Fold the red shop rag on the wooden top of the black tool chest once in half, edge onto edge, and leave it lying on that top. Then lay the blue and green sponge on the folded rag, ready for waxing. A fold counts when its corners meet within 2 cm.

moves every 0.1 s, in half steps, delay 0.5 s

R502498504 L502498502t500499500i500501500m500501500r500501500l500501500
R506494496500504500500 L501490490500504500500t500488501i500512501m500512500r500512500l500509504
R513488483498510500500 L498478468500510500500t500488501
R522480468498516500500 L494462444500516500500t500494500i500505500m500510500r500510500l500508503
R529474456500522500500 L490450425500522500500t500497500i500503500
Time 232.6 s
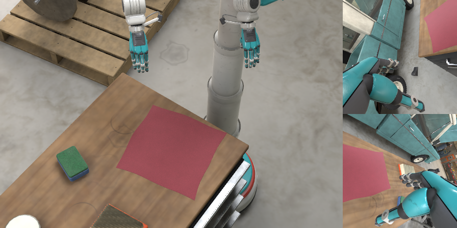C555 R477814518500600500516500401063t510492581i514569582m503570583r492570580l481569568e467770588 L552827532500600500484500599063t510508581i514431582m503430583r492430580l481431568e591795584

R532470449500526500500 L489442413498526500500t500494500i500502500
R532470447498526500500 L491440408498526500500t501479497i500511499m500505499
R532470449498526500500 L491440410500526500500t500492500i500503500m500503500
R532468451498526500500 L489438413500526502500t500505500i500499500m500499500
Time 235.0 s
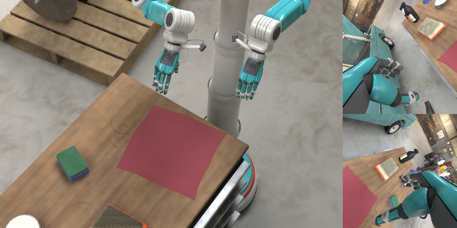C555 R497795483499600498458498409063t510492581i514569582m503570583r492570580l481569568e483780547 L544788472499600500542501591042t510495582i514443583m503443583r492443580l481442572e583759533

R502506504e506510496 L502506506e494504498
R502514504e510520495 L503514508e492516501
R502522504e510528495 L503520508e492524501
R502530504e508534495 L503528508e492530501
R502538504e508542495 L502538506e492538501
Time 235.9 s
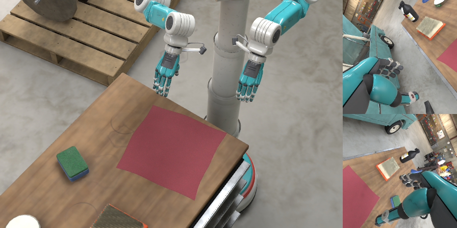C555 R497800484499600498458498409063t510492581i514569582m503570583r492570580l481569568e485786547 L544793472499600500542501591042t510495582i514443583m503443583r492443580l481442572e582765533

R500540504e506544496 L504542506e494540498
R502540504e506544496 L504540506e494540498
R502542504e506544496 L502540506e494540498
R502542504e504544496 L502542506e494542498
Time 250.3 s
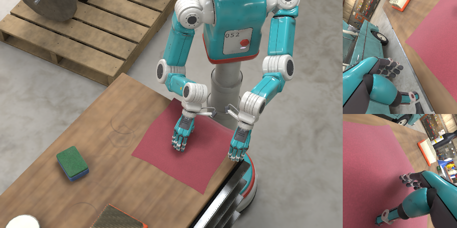C555 R508878489499600497458497409063t510492581i514569582m503570583r492570580l481569568e496867551 L544866472499600500542501591042t510495582i514443583m503443583r492443580l481442572e580842533

hold
hold
hold
Rt500501500
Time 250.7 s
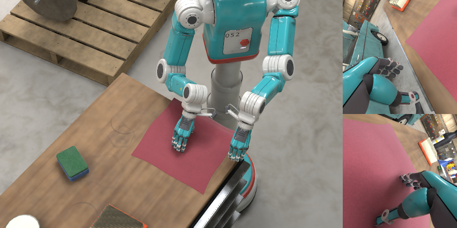C555 R508879489499600497458497409063t510492581i514569582m503570583r492570580l481569568e496867551 L544866472499600499542501591042t510495582i514443583m503443583r492443580l481442572e580842533

hold
R500500504
R502502504
hold
R506500504t500502501
R508500503
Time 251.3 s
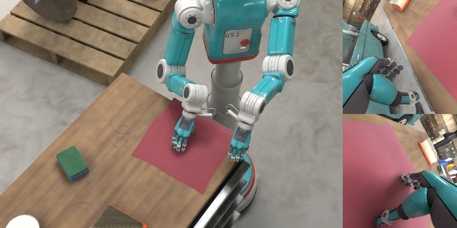C555 R508879489499600497458497409063t510492581i514569582m503570583r492570580l481569568e496867551 L544866472499600500542501591042t510495582i514443583m503443583r492443580l481442572e580842533

R508500503t501501501
R508502503t503501500
R508502503
R508502503t504500500
R506500504t504500500
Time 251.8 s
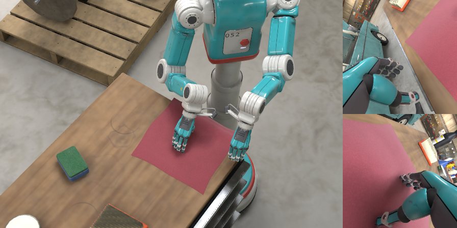C555 R508879489499600497458497409063t509492581i514569582m503570583r492570580l481569568e497867551 L544866472499600500542501591042t510495582i514443583m503443583r492443580l481442572e580842533

R506500504t504500500
Rt504500500
Rt504501500
hold
